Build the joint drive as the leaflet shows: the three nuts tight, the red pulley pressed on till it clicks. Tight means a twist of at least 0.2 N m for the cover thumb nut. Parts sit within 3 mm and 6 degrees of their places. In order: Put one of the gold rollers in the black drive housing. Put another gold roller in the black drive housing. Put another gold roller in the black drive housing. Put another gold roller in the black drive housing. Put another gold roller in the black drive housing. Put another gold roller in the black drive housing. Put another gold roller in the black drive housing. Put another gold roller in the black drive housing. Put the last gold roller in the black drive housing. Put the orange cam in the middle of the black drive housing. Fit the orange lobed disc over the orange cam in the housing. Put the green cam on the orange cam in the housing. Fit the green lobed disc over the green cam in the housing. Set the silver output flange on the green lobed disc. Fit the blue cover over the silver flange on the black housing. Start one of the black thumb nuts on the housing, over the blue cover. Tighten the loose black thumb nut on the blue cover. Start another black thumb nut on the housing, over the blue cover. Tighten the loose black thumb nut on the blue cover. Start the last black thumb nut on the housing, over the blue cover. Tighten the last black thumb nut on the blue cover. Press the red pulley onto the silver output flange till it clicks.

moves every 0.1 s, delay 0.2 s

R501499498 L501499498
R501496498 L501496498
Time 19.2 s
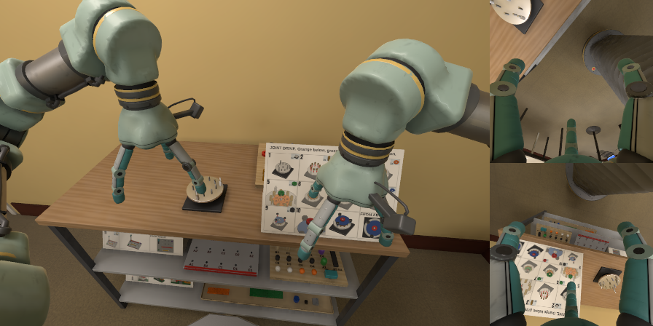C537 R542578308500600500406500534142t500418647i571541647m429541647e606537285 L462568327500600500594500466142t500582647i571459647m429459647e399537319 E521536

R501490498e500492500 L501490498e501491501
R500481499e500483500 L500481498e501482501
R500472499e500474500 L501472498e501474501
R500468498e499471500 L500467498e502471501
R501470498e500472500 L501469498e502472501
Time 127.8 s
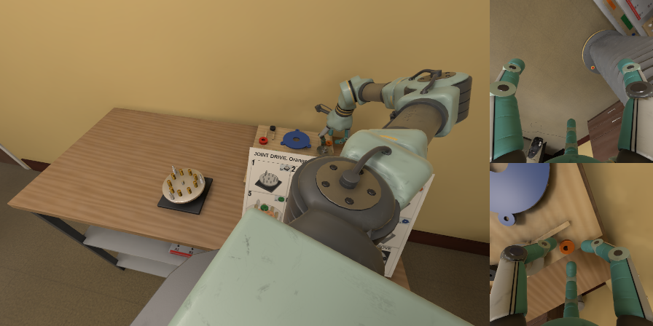C549 R591644412505599514594490534039t500471647i523513647m477513646e593556341 L396562208500600500552500585142t500582647i571459647m429459647e392532144 E442548

R501501500492503504500
R501500499494502503500
hold
hold
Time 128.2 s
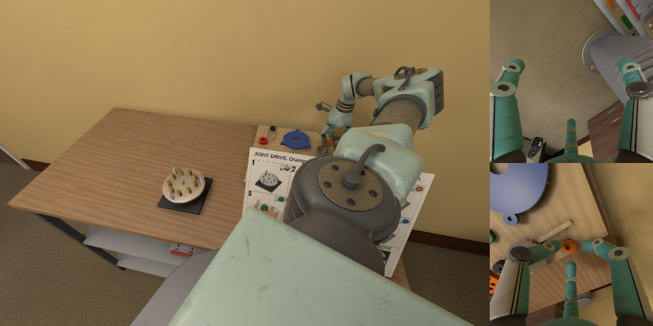C549 R591645412500600502595499531037t500474647i523513647m477513646e586558347 L396562208500600500552500585142t500582647i571459647m429459647e392532144 E442548

hold
hold
R500499499
R499501499500502500500
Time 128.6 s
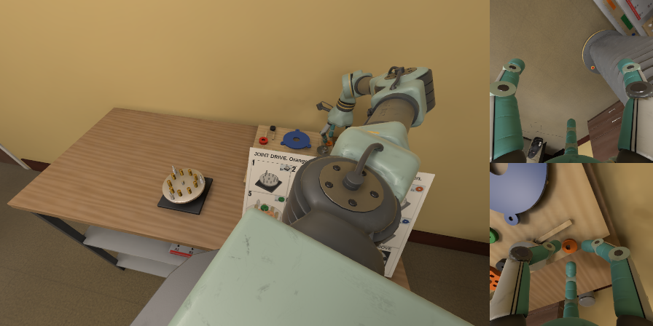C549 R591645412500600500595500530037t500474647i523513647m477513646e585558348 L396562208500600500552500585142t500582647i571459647m429459647e392532144 E442548

R497504498500504500500
R497508498
R499510498
R500507499e495506504
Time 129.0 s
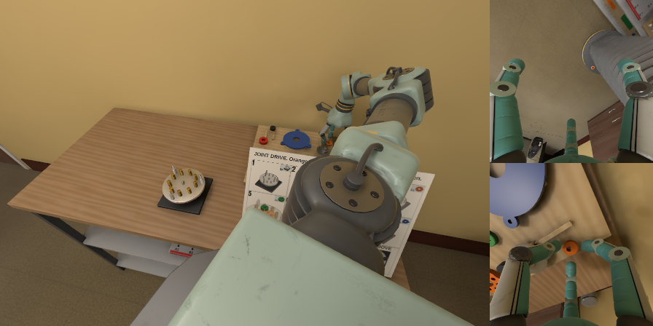C549 R591647412500600500596500527037t500474647i523513647m477513646e585559348 L396562208500600500552500585142t500582647i571459647m429459647e392532144 E442548

Re498504501
hold
hold
Rt500504500i497498500m503499500
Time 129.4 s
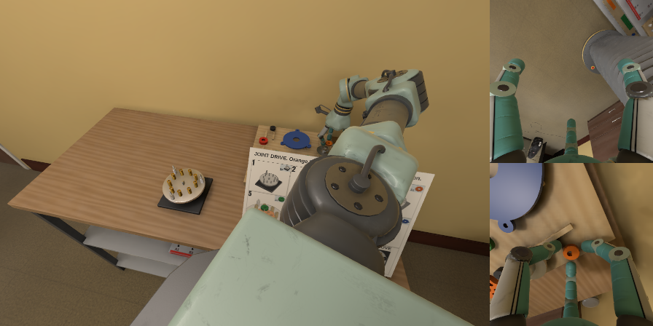C549 R591649412500600500596500527036t500474647i522513646m477513646e584560349 L396562208500600500552500585142t500582647i571459647m429459647e392532144 E442548

Rt500505500m504498500
Rt500505500i496497500
Rt500505500i496497500m504498500
Rt500505500i496498500m504498500
Rt500506500i496498500m504498500
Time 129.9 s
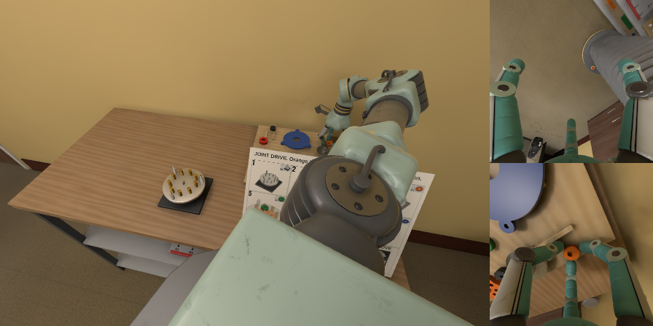C549 R590649412499600500596501527027t500479647i518511646m481511646e584560349 L396562208500600500552500585142t500582647i571459647m429459647e392532144 E442548

Rt500501500i499499500m501500500
Rt500504498i495497498m505497498
R502500498t500506497i493495496m507496496
R502494498i493496496
R501486498500501499500
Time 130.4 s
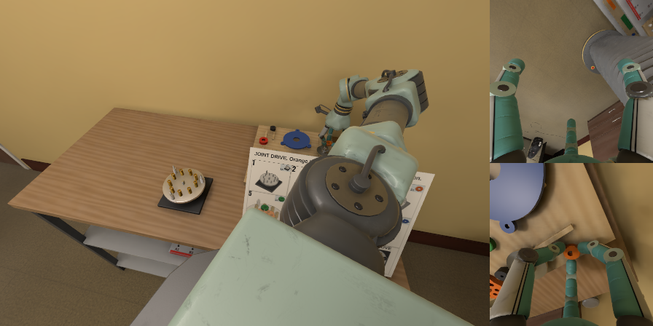C549 R591649412499600500596501527023t500481647i517510647m482510647e584560349 L396562208500600500552500585142t500582647i571459647m429459647e392532144 E442548

R498474498500505500500
R494464496500509500500
R484457491500512500500
R472455486500513500500e520485482
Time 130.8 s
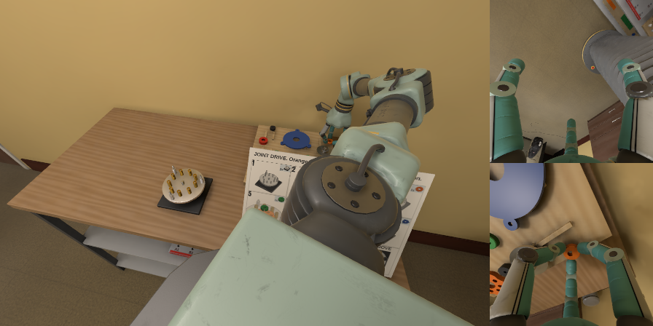C549 R590644412500600500597500524022t500481647i517509646m483510646e587557346 L396562208500600500552500585142t500582647i571459647m429459647e392532144 E442548

R455465480500513500500
R442478475500514500500
R433490472500514500500
R431496471500514500500
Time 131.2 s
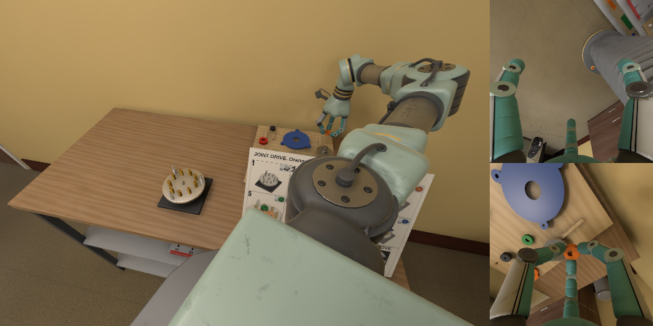C549 R578630407500600500600500507022t500481647i517509646m483510646e594552340 L396562208500600500552500586142t500582647i571459647m429459647e392532144 E442548

R431498470500514500500e493504508
R431499470499514501500e489507512
R432498470500514501500e484507516
R432498470500514501500e479505520
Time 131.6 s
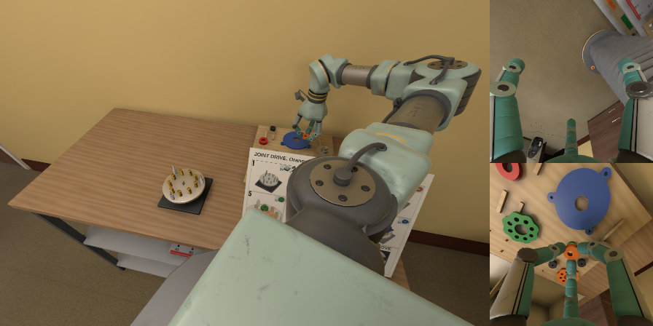C549 R553628396501600501599499490022t500481647i517509646m483510646e592552341 L396562208500600500552500585142t500582647i571459647m429459647e392532144 E442548

R432498470500514500500e472504524
R431499470499514500500e467504527
R431499471499514501500e461504529
R432499471500514501500
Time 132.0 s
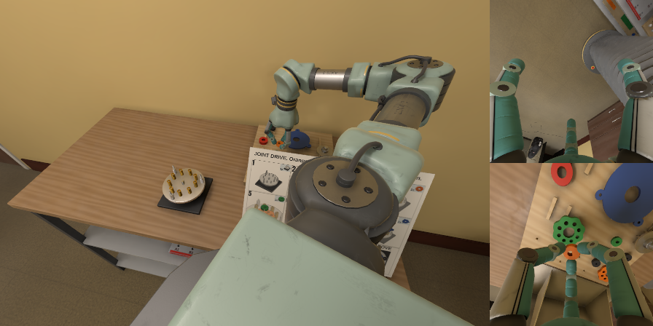C549 R527628385501600501596499472022t500481647i517509646m483510646e583554350 L396562208500600500552500585142t500582647i571459647m429459647e392532144 E442548

R432498470500514501500
R432498470500514500500
R432498470500514500500
R432499470500514500500e436503524
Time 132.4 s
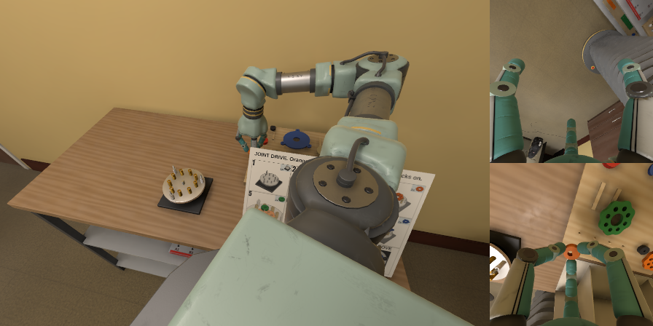C549 R502628375500600500590500456022t500481647i517509646m483510646e566555360 L397562208500600500552500585142t500582647i571459647m429459647e392532144 E442548

R432499470500514501500
R432499471500514501500
R436500472500514501500
R442502474500513500500
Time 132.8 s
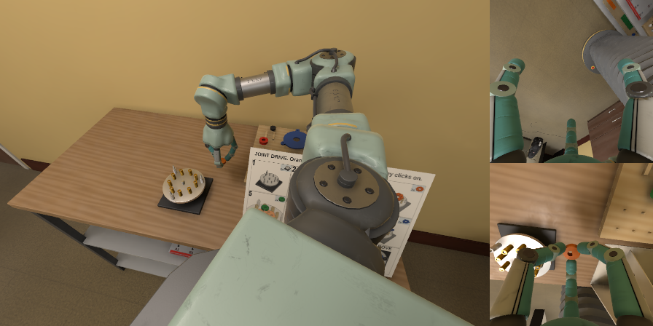C549 R476628364500600500580500440022t500481647i517509646m483510646e543557367 L397562208500600500552500585142t500582647i571459647m429459647e392532144 E442548

R452507479500513500500i493498498m505496498
R463512483500512501500
R478516489500510501500
R489515494500507501500
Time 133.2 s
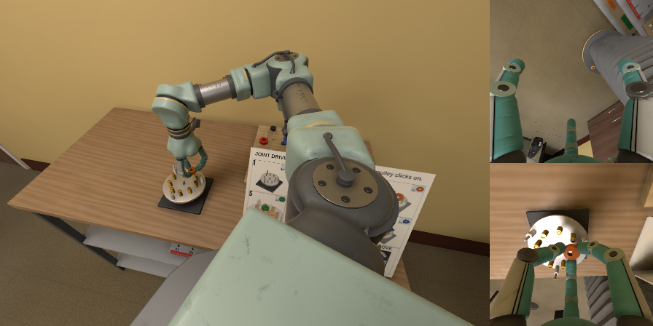C549 R456630355501600500569499428022t500481647i516510646m482510646e523560368 L397562208500600500552500585142t500582647i571459647m429459647e393532144 E442548

R498510498i495496497m507497497
hold
R501500500
hold
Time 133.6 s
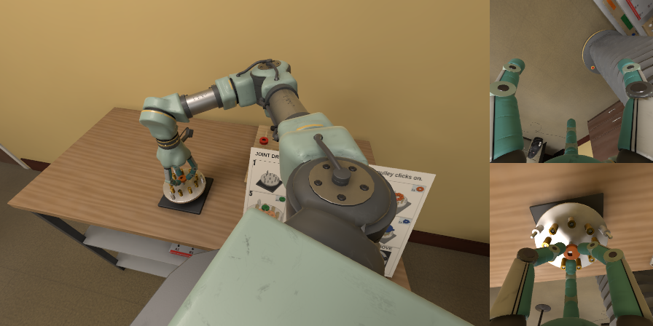C549 R451636353500600500563500422022t500482647i516510646m482510646e519563367 L397562208500600500552500585142t500582647i571459647m429459647e393532144 E442548

hold
hold
R501498499500501500500
R502498500
hold
